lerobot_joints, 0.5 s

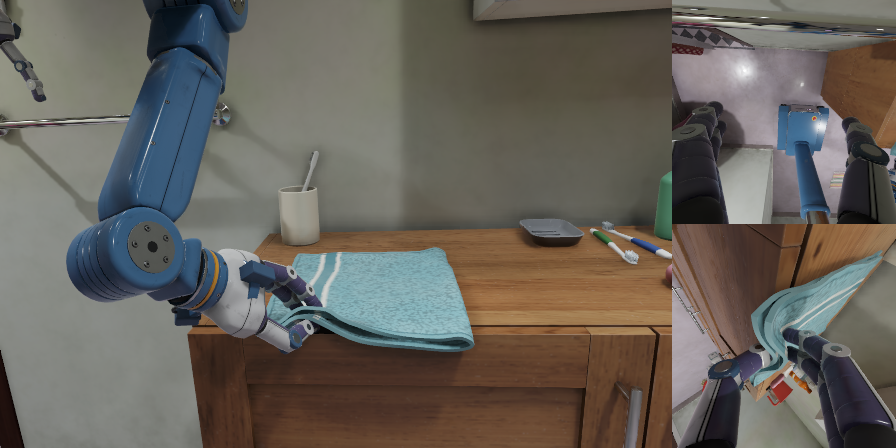R joints 85 4 129 -153 -97 164, 365 -352 24, 68 -50 -54, 71 26 65, 3, tips 0 -14 147, 12 7 148, -12 5 148. L joints 132 0 66 0 -65 90, 659 225 307, 0 0 -100, 0 -100 0, 126, tips 0 75 145, 12 -74 147, -12 -74 147. Torso joints 822. Camera -153 -452 267, 96 11 -25, 10 -99 -5
{"right_j1.pos": 84.6, "right_j2.pos": 3.8, "right_j3.pos": 128.7, "right_j4.pos": -153.1, "right_j5.pos": -96.7, "right_j6.pos": 163.8, "right_grip.pos": 2, "right_thumb_x.pos": 0.0, "right_thumb_y.pos": -14.0, "right_thumb_z.pos": 146.9, "right_index_x.pos": 11.5, "right_index_y.pos": 6.8, "right_index_z.pos": 147.9, "right_middle_x.pos": -11.5, "right_middle_y.pos": 5.5, "right_middle_z.pos": 147.9, "left_j1.pos": 131.7, "left_j2.pos": 0.1, "left_j3.pos": 65.8, "left_j4.pos": 0.0, "left_j5.pos": -64.9, "left_j6.pos": 89.8, "left_grip.pos": 100, "left_thumb_x.pos": 0.0, "left_thumb_y.pos": 75.1, "left_thumb_z.pos": 145.4, "left_index_x.pos": 11.5, "left_index_y.pos": -74.1, "left_index_z.pos": 146.5, "left_middle_x.pos": -11.5, "left_middle_y.pos": -74.1, "left_middle_z.pos": 146.5, "t1.pos": 821.6}

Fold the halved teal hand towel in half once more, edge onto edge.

{"right_j1.pos": 95.9, "right_j2.pos": 3.6, "right_j3.pos": 133.3, "right_j4.pos": -150.9, "right_j5.pos": -80.8, "right_j6.pos": 164.0, "right_grip.pos": 0, "right_thumb_x.pos": 0.0, "right_thumb_y.pos": 20.3, "right_thumb_z.pos": 125.9, "right_index_x.pos": 11.5, "right_index_y.pos": -19.4, "right_index_z.pos": 132.7, "right_middle_x.pos": -11.5, "right_middle_y.pos": -22.1, "right_middle_z.pos": 131.8, "left_j1.pos": 131.7, "left_j2.pos": 0.1, "left_j3.pos": 65.8, "left_j4.pos": 0.0, "left_j5.pos": -64.9, "left_j6.pos": 89.8, "left_grip.pos": 100, "left_thumb_x.pos": 0.0, "left_thumb_y.pos": 75.2, "left_thumb_z.pos": 145.4, "left_index_x.pos": 11.5, "left_index_y.pos": -74.1, "left_index_z.pos": 146.5, "left_middle_x.pos": -11.5, "left_middle_y.pos": -74.1, "left_middle_z.pos": 146.5, "t1.pos": 821.6}
